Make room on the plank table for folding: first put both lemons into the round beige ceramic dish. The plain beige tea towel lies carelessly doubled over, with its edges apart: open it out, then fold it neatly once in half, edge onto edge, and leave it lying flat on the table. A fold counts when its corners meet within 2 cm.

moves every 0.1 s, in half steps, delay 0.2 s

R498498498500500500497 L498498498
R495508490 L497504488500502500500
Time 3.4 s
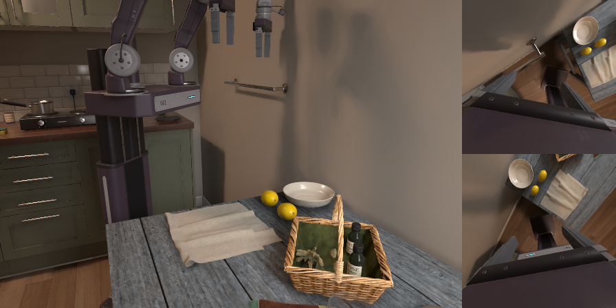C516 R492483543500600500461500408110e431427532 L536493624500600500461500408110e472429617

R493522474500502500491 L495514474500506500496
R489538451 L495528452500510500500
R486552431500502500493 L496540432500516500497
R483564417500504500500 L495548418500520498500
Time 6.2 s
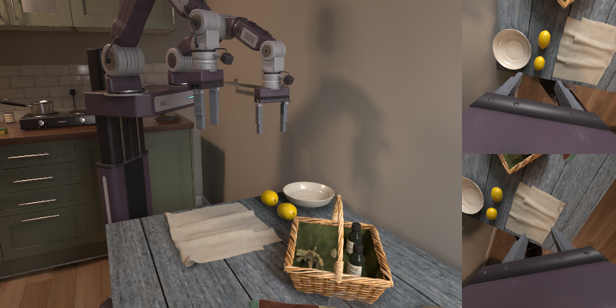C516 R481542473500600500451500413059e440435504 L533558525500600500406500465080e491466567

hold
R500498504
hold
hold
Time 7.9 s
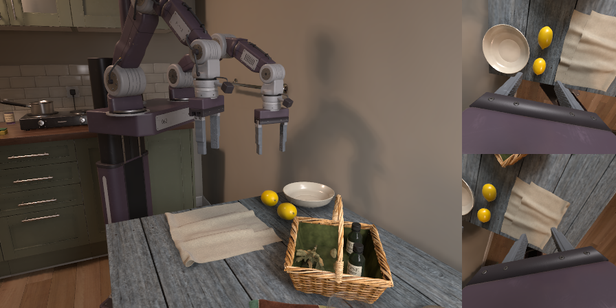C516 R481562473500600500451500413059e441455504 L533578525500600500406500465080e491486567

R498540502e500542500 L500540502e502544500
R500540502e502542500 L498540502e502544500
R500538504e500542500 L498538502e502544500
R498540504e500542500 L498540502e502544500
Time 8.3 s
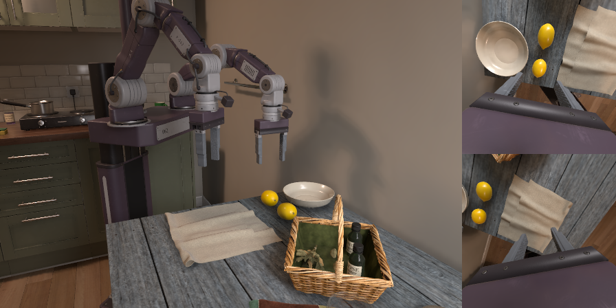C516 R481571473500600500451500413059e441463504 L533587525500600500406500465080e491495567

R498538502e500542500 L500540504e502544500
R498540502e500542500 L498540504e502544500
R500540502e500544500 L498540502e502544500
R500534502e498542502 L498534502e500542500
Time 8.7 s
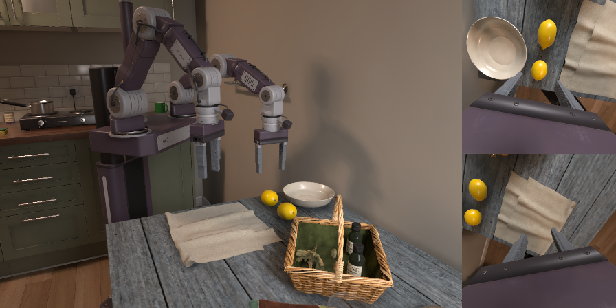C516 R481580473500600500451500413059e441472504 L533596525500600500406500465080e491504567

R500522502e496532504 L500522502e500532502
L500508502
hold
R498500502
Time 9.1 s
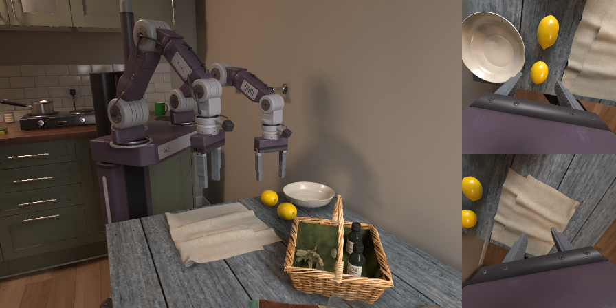C516 R481585473500600500451500413059e440479504 L533601524500600500406500465080e491510567

hold
hold
L498516502500498500500
L498536502500496500500
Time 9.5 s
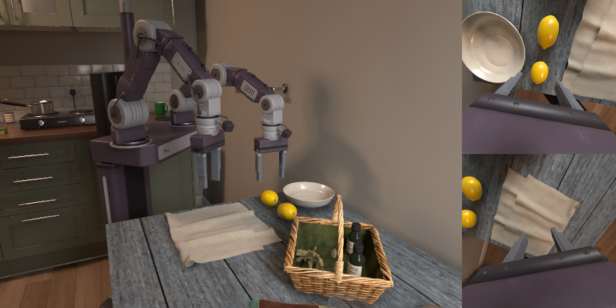C516 R481585473500600500451500413059e440479504 L533601525500600500406500465080e491510567

L498558502500494500500
L498572502500492500500
L498572502498494500500
L498562502
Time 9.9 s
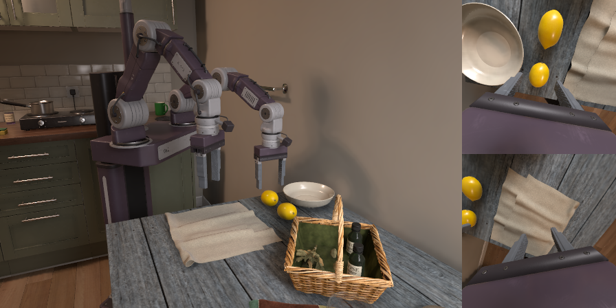C516 R481585473500600500451500413059e440479504 L533613525500600501408500461080e493516565

L498548502
L498534502
L498518502
hold
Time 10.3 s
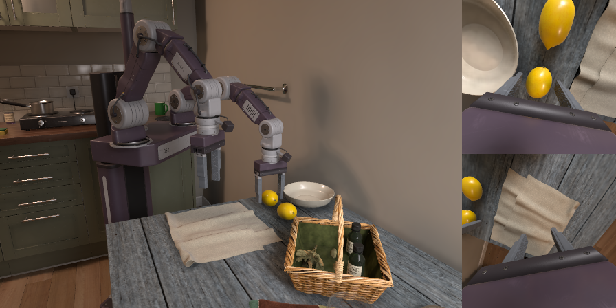C516 R481585473500600500451500413059e440479504 L533624525500600500408500460080e494523564

hold
L500498502500498500460
L500498502500498500460
L500498502500500500460
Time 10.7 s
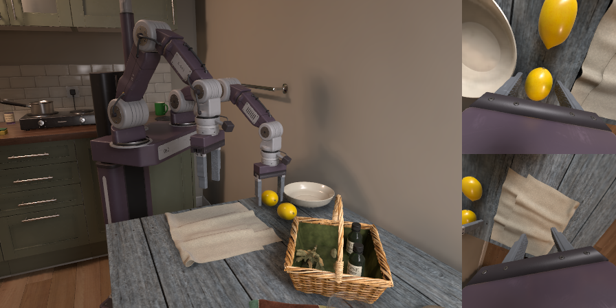C516 R481585473500600500451500413059e440479504 L533625524500600500408500460080e494524564

L498498502500500500478
hold
hold
hold
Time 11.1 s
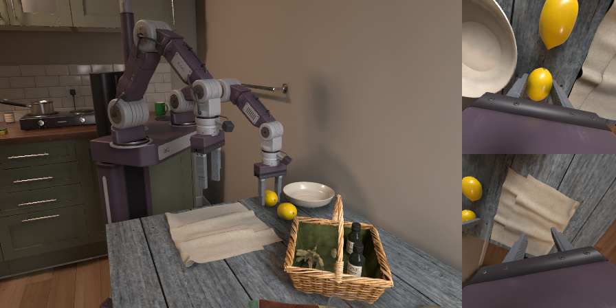C516 R481585473500600500451500413059e440479504 L533625524500600500409500459053e494524564

L500498502
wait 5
L498496504
hold
hold
hold
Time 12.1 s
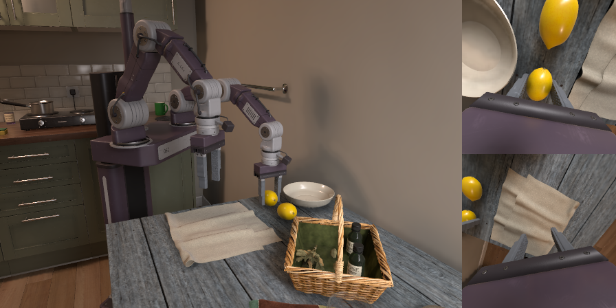C516 R481585473500600500451500413059e440479504 L533625525500600500409500459053e494523564

L498478502
L500454502
L504424504500500498500
L516410507498500496500
L549424513495498490500
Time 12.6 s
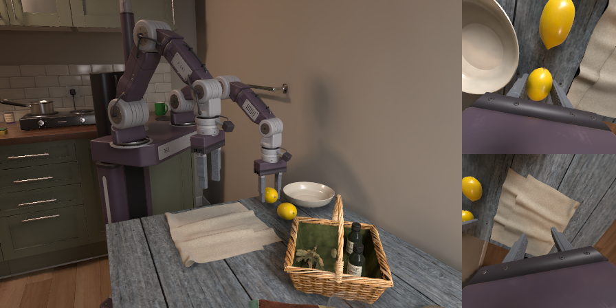C516 R481585473500600500451500413059e440479504 L533618525500600500409500459053e493517565

L585452519491494483500
L607478524489492479500
L613494524487492477500
L615500524485494475500
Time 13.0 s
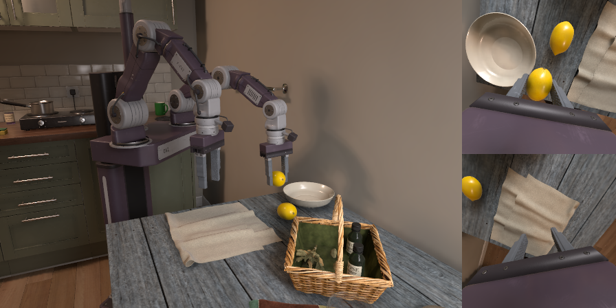C516 R481585473500600500451500413059e440479504 L546605527509599495410506457053e496513571

L613502522485494475500
L599518519487494477500
L579538516491494481500
L545556511495496488500
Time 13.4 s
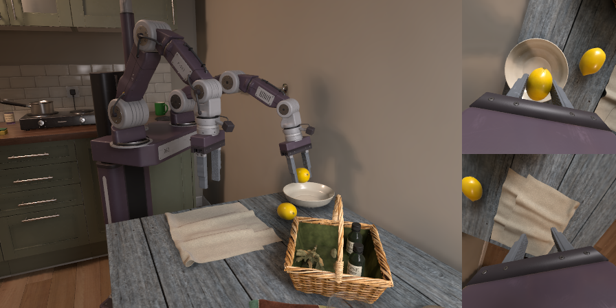C516 R481585473500600500451500413059e440479504 L569606532525596487414515452053e503521576

L516564503
R498498502 L500554500
L496536500
L496516502
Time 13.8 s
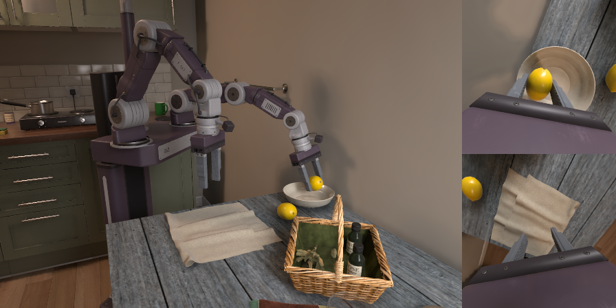C516 R481585473500600500451500413059e440479504 L578618534531594484416520449053e506532576

hold
hold
L498498502
hold
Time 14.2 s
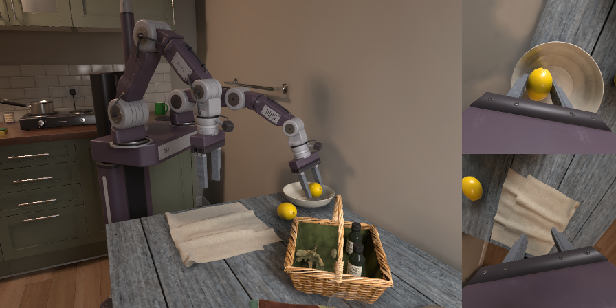C516 R481585473500600500451500413059e440479504 L578621534532593484416520449053e506533576

hold
L498498502500500500512
hold
hold
hold
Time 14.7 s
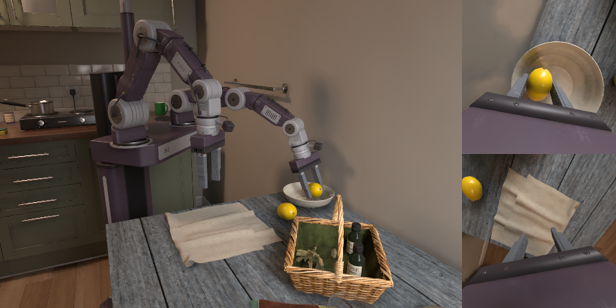C516 R481585473500600500451500413059e440479504 L578621534532594484416520449058e506534576

L498496502
L494482504
L488462505
L480436507
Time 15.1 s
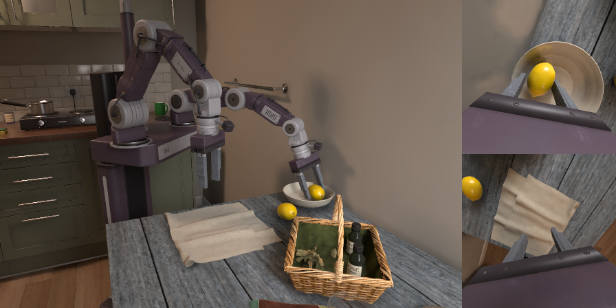C516 R481585473500600500451500413059e440479504 L578621534532594484416520449065e506532576

L470422502498502502503
L451434479498504504500
L435456452496506506506
L426478434496508506500
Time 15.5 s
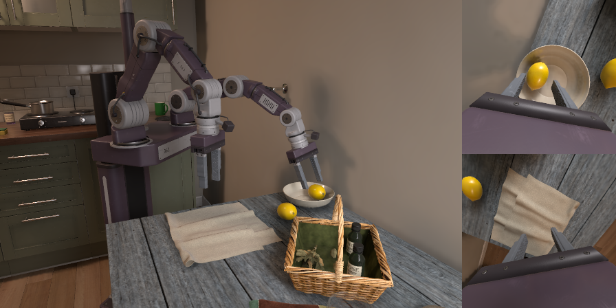C516 R481585473500600500451500413059e440479504 L573608534531593483416519450068e502516577

L422490428496510506503
L420494427494510508500
L422492430492508508503
L426492434494508506500
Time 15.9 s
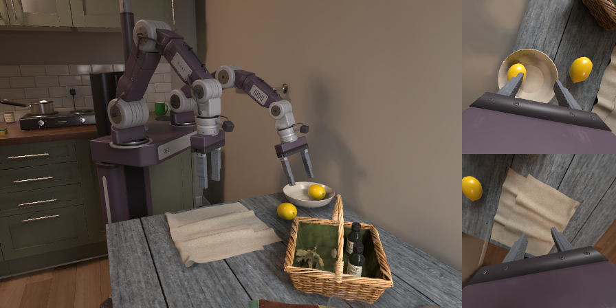C516 R481585473500600500451500413059e440479504 L558604519527594478412515454075e495510571

L433494438494508506500
L451496453496506506500
L468498470496504504500
L483498487
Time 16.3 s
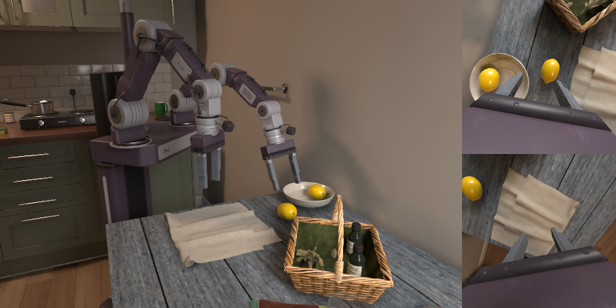C516 R481585473500600500451500413059e440479504 L543602505522594473410509458078e489510566

hold
hold
hold
L502514496
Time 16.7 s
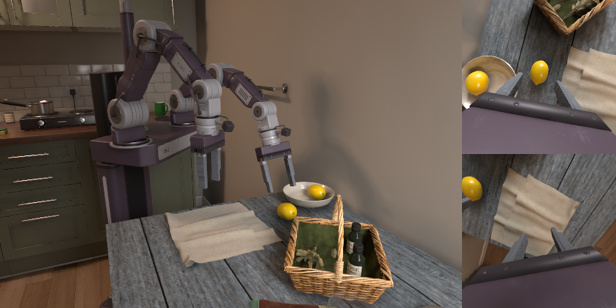C516 R481585473500600500451500413059e440479504 L540602503520594472409508459078e489510565

L507532490500498500500
L509554482500496500500
L511566479500496500500
L513568481
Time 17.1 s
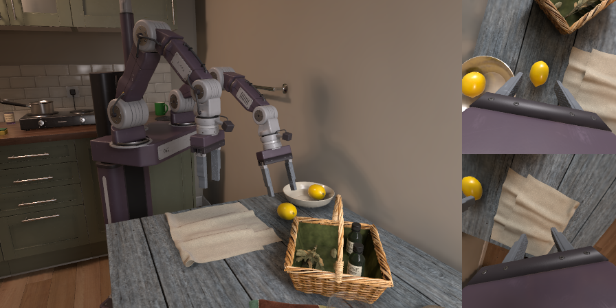C516 R481585473500600500451500413059e440479504 L541609500521594472409507458078e490517563

L511558483498498498500
L509544486
L507532490
L504518496
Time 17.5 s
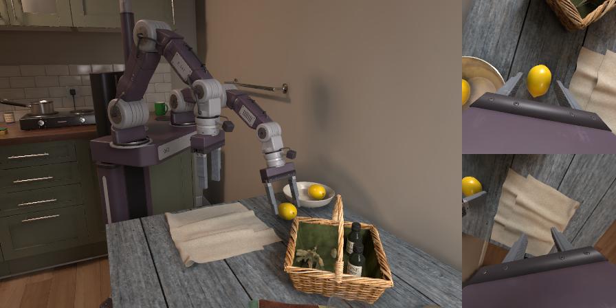C516 R481585473500600500451500413059e440479504 L544622496521594473410508457078e492532560

hold
hold
L498496502500500500460
L498496502500500500460
L498498502500500500460
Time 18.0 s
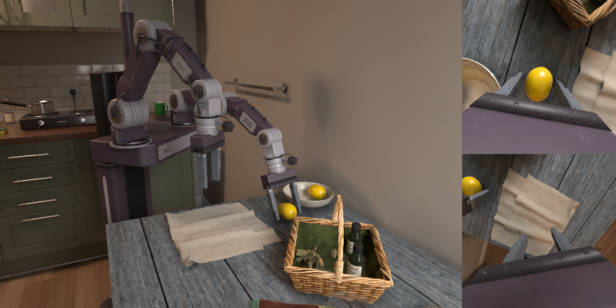C516 R481585473500600500451500413059e440479504 L545624495521594472410508457078e492536559

L500498502498500500468
hold
hold
hold
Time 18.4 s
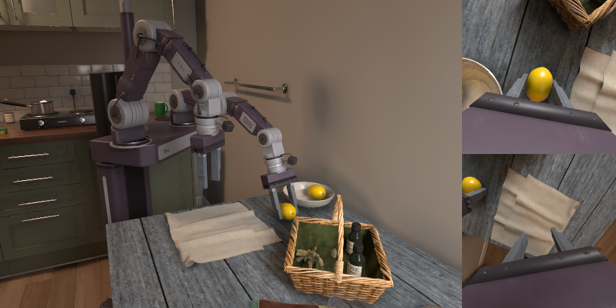C516 R481585473500600500451500413059e440479504 L545624495521594472410507457053e492536560

hold
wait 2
L498482502
L498460504
L500434504
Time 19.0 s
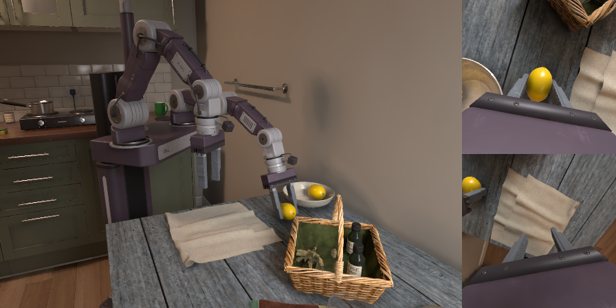C516 R481585473500600500451500413059e440479504 L545623495521594472410507457051e492535560

L503418510500500502500
L516422533500498506500
L531440558497498510500
L544468577495496512500
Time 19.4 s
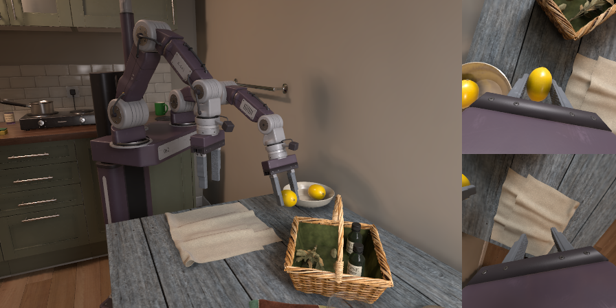C516 R481585473500600500451500413059e440479504 L546609498520594472410506456051e492523562

L549490587495496514500
L551500589497496514500
L550506583497496512500
L538528566497498510500
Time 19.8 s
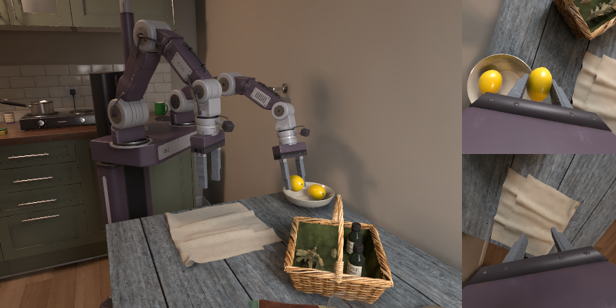C516 R481585473500600500451500413059e440479504 L556605515512594469411496454051e500519572

L523552547498498508500
L511560525
L504556508
L498544502
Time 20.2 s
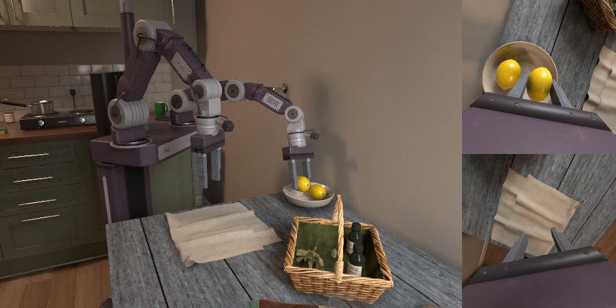C516 R481585473500600500451500413059e440479504 L562614525506594467413490453051e506528578

L498528500
L498512502
L498502502
hold
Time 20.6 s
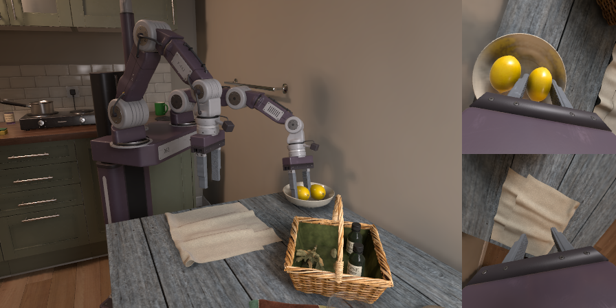C516 R481585473500600500451500413059e440479504 L562621525507594467413490452051e507533578

hold
L498498502500500500512
hold
hold
hold
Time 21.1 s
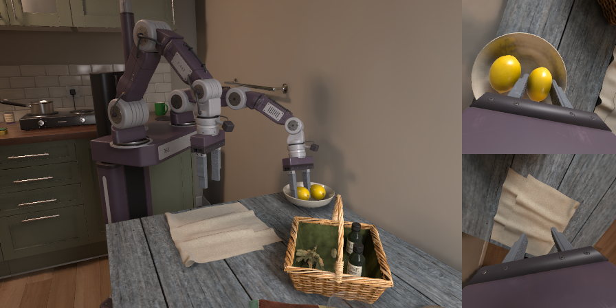C516 R481585473500600500451500413059e440479504 L563622525507594468413490452063e507533577

L496488504
L496472508
L493448514
L491426520500502500500
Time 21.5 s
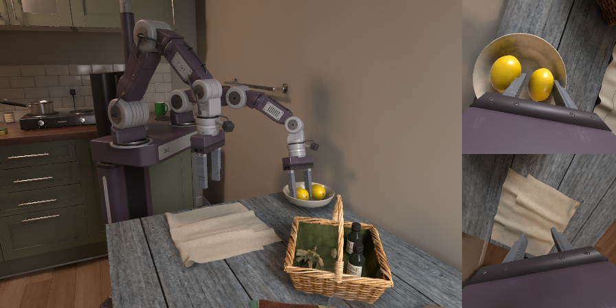C516 R481585473500600500451500413059e440479504 L562619525507594467413490452063e507530578

L475426521504510498497
L449450513508522494500
L434474504512530493500
L428490500514532495500
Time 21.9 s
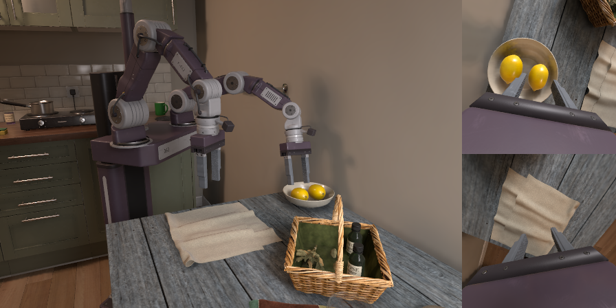C516 R481585474500600500451500413059e440479504 L557606528507595469409494459063e503514579

L428498498514532495500
L430502498514532495500
R508502500 L430502498514534497500
R524510495498500498500 L428500498512534497494
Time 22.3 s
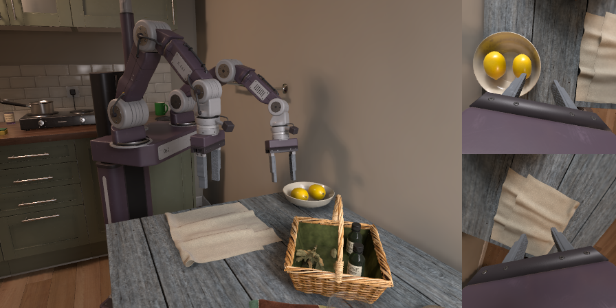C516 R481585473500600500451500413059e440479504 L541605528506597478401502484060e496505576

R549520491498500496497 L430500498512534497492
R571530486498500496500 L430500498512532499500
R587536481496498494500 L430502498512532501500
R595540479496498494500 L432500498512534499500
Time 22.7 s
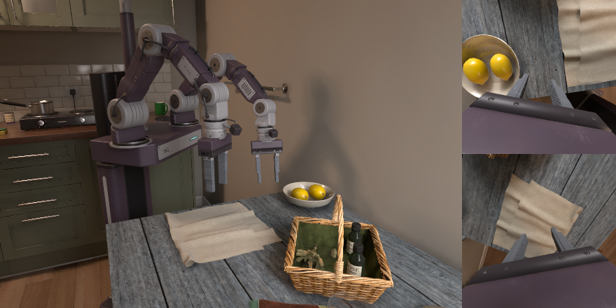C516 R491589471501600500451500413059e447484501 L528606527504599485400505506052e489500573

R599542479496498492493 L432500498512534499496
R599542479496498492500 L430500498512534501500
R597540479496498492497 L432500500512532503500
R591538481496500492500 L436500500510530503500
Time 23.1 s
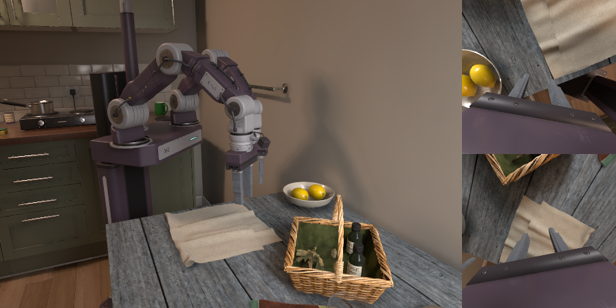C516 R511599467504600498452500412049e460500497 L513606526502600493405504531048e482497569

R575530484496500492500 L448498499508524502497
R555522489496498494500 L462498500506518502500
R532512494 L478498501504510502500
L490500503502504500500
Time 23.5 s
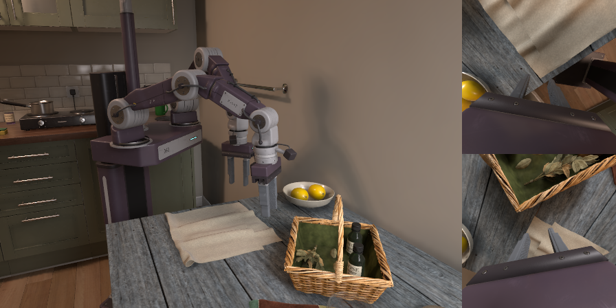C516 R527606463508600497453501412046e469517495 L503606525500600499412501548045e476495566

R504498502498500498500
hold
hold
R500514500 L500516502
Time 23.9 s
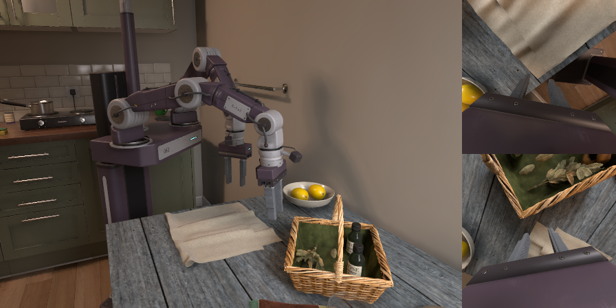C516 R529606463509600496453500412046e469519495 L501606526500600500413500550045e476495566

R502534498498500498500 L500536502
R504558496 L500558504
R506572494498500496500 L500570504
R506568496 L500568506
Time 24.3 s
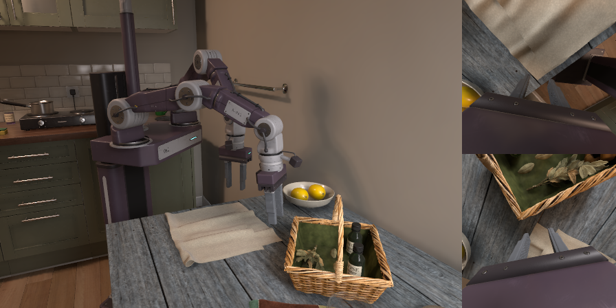C516 R530615462509599495453500412046e470524494 L501616526500600500413500549045e478500563

R504556498 L500556504
R500540500 L500542504
R498528502498502498484 L500528504498500500485
R498512504 L500514504
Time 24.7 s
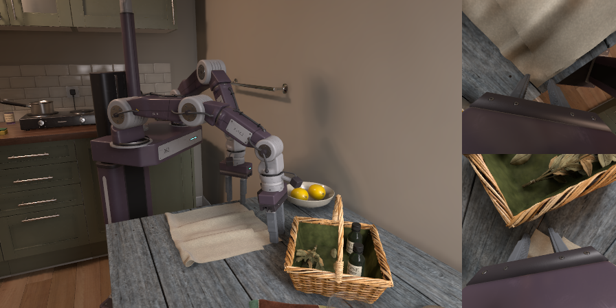C516 R531626461510599495453500412046e472534493 L502626526500600500413500549045e480508560

R496510504500500500490 L500510504500500500490
R498510500500500502490 L502510502502500500490
R498510500500500502490 L500510500502500500490
R498510502500500502490 L500510502500500500490
